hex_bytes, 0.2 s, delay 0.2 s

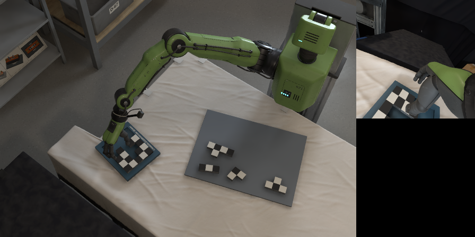R -254 1649 852, 15 98 -16, -67 -2 -75, 63, tips 15 8 125, 24 86 125, 6 86 125, -10 40 66. Base. Camera 1753, -1 86 52, 100 1 0

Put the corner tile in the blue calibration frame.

8008008008008008005818008008008008008008008008008008008007E1800831
